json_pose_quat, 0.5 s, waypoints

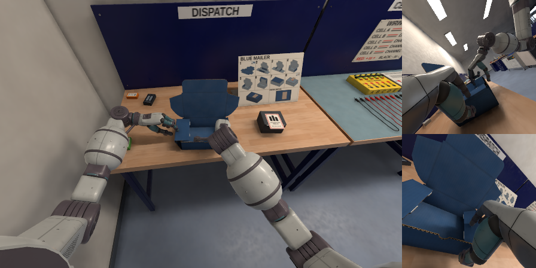R 624 -64 65, 23 -5 -97, 96 -18 23, 51, tips 21 10 153, 21 107 155, 9 54 93. L 649 180 74, 7 -66 -75, -7 74 -66, 11, tips 22 -37 153, 23 -84 155, 8 -54 93. Base. Camera 102 5 695, 65 3 -76, 5 -100 0
{"right": {"position": [0.624, -0.064, 0.065], "rotation": [0.090, 0.765, 0.633, 0.073], "gripper": 0.051, "thumb": [0.021, 0.010, 0.153], "index": [0.021, 0.107, 0.155], "middle": [0.009, 0.054, 0.093]}, "left": {"position": [0.649, 0.180, 0.074], "rotation": [0.020, -0.045, 0.934, -0.355], "gripper": 0.011, "thumb": [0.022, -0.037, 0.153], "index": [0.023, -0.084, 0.155], "middle": [0.008, -0.054, 0.093]}, "base": [0.000, 0.000, 0.000]}

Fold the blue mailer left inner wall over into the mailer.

{"right": {"position": [0.619, -0.080, 0.064], "rotation": [0.074, 0.659, 0.744, 0.085], "gripper": 0.052, "thumb": [0.021, 0.009, 0.153], "index": [0.020, 0.110, 0.155]}, "left": {"position": [0.649, 0.176, 0.061], "rotation": [0.017, -0.044, 0.938, -0.342], "gripper": 0.000, "thumb": [0.022, -0.038, 0.153], "index": [0.026, -0.062, 0.151], "middle": [0.008, -0.054, 0.094]}}
